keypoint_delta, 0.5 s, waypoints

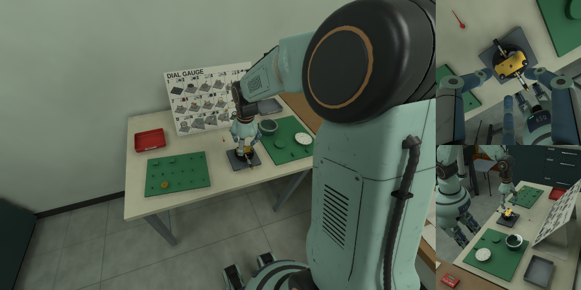R 102 533 449, 7 100 5, 69 -2 -72, 59, tips 0 -38 146, 32 19 146, -32 19 146. Base. Head -17 50. Camera 649, 0 77 64, 100 0 0

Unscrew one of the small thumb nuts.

R487514495504500510495501490t500500500i500500500m499500500 B500500500
